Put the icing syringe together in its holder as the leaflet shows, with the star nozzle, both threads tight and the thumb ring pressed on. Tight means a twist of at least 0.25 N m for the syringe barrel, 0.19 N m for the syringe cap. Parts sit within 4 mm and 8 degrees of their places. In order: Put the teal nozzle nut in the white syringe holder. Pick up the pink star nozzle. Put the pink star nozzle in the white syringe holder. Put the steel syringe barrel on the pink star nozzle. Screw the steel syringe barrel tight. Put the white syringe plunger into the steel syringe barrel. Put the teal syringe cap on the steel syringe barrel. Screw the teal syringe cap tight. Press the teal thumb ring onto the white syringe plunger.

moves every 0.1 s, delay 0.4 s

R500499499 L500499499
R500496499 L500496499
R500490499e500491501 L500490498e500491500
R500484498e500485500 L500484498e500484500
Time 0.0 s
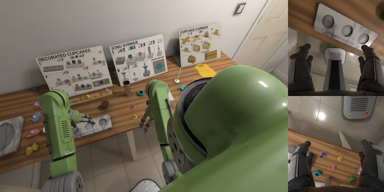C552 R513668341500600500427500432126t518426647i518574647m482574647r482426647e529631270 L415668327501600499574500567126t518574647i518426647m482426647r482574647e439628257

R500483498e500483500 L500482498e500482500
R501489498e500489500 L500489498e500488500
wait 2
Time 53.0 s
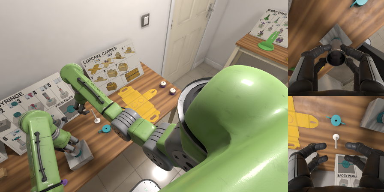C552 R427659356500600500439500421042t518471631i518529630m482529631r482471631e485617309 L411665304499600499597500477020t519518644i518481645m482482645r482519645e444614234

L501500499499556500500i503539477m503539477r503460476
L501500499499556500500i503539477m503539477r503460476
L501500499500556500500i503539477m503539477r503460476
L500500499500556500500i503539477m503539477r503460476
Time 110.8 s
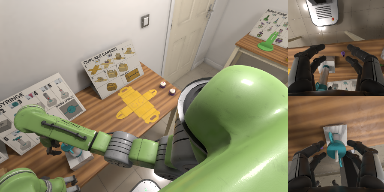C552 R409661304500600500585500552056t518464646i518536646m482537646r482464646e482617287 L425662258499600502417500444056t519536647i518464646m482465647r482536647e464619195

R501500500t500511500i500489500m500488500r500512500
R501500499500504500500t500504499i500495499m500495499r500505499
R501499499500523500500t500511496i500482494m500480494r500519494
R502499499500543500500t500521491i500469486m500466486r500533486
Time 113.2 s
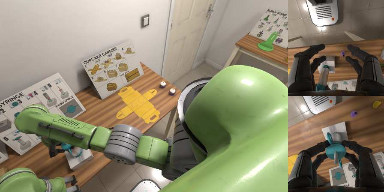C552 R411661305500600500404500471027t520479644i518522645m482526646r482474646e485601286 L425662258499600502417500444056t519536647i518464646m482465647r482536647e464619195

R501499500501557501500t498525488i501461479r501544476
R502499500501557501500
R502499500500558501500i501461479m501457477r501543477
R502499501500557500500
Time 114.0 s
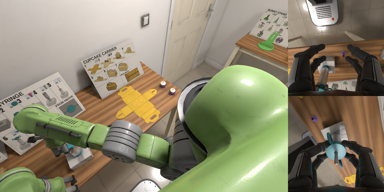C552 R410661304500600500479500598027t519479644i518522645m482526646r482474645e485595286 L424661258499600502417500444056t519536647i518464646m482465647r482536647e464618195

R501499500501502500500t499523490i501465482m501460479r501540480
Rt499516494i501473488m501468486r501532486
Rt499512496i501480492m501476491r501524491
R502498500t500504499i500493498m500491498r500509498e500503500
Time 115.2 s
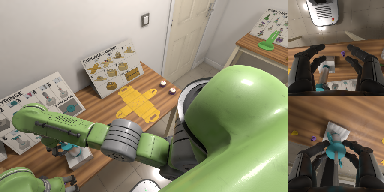C552 R410659304500600500548500588033t520475645i518525646m482529646r482471646e486594286 L425660258499600502417500444056t519536647i518464646m482465647r482536647e464617195

R501493500500447500500m500501500
R501499500500446499500
R501500500500446500500
R501500500500446500500
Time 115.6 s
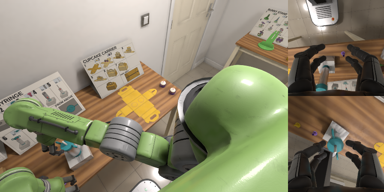C552 R410652304500600500531500595049t519467646i518533646m482535646r482465646e485590286 L425660258499600502417500444056t519536647i518464646m482465647r482536647e464617195

R501499500500446500500
R501498500500446500500
R501499500500446500500
R502500500500446500500
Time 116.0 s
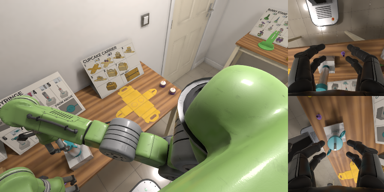C552 R410649304499600500448500585056t519464646i518536646m482537646r482463646e485593286 L424660258499600502417500444056t519536647i518464646m482465647r482536647e464617195

R502499500500445500500
R501499500500445500500
R501499499500446500500
R501499499501446500500
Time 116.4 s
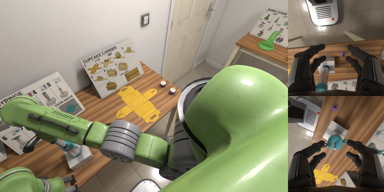C552 R411649304500600500403500525056t519464646i518536646m482537646r482463646e484596286 L424660258499600502417500444056t519536647i518464646m482465647r482536647e464617195

R501500500501446500500
R501500500500446500500
R502501500500446500500
R502510500500448500500
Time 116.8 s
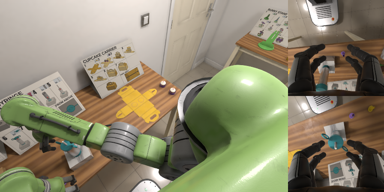C552 R411648305500600499414499448056t519464646i518536647m482537646r482463646e484600286 L424660258499600502417500444056t519536647i518464646m482465647r482536647e464617195

R501520500500454500500
R501524499500471500500
R501522499
R502514499
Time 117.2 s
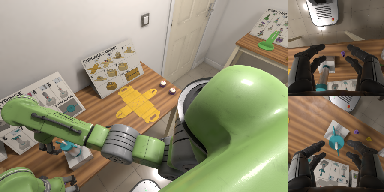C552 R411649305500600500467500406056t519464646i518536647m482537646r482463646e483604287 L424660258499600502417500444056t519536647i518464646m482465647r482536647e464617195

hold
hold
R501500500t500502500i500497500m500497500r500502500
R501501500t500508500i500492500m500492500r500508500
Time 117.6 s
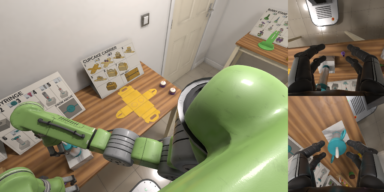C552 R410657305500600500520500402056t519464646i518536647m482537646r482463646e483611286 L424660258499600502417500444056t519536647i518464646m482465647r482536647e464617195

Rt500511500i500488500m500488500r500512500
Rt500511500i500489500m500488500r500511500
R502501500500503500500t500501500i500496499m500497499r500503500
R502501500500521500500t500511496i500480493m500482494r500517495
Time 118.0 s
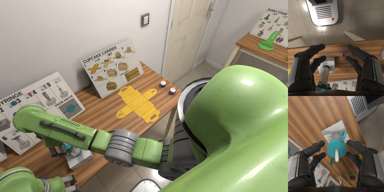C552 R410659305500600500520500402055t519465646i518536647m482536646r482463646e484612286 L424660258499600502417500444056t519536647i518464646m482465647r482536647e464617195

R502501500500541500500t500521492i500468486m500470487r500530488
R501500500500551500500r500529488
R501499500500553500500t500523490i500467485m500469486r500532485
R501499500500553500500t499525488i500463482m500465483r500536482
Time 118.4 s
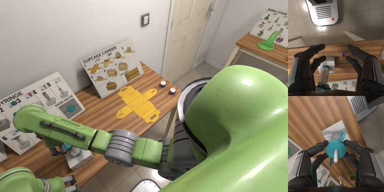C552 R410660305500600500518500402038t519473647i518527647m482527647r482473646e484612286 L424660258499600502417500444056t519536647i518464646m482465647r482536647e464617195

R501499499500554500500t499528487i500459479m500461480r500540480
R501499499500553501500r500539480
R502499500500553501500
R502499500500553500500
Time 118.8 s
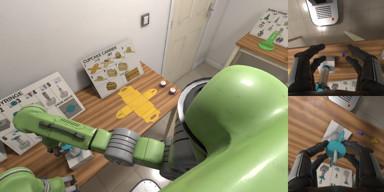C552 R411660305500600500455500411033t519476645i518525645m482524645r482475645e484608286 L424660258499600502417500444056t519536647i518464646m482465647r482536647e464617195

R501499500500553500500
R501499500500553501500
R501499500500553501500
R501499500500553500500
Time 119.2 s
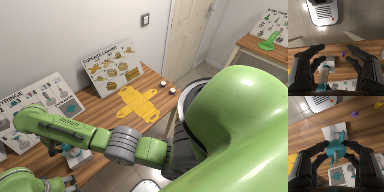C552 R411660304500600500405500468033t519476645i518525645m482524645r482476645e485604286 L425660258499600502417500444056t519536647i518464646m482465647r482536647e464617195

R501499500500553500500
R500499500501554501500
R501499500501553501500
R501498500500553501500
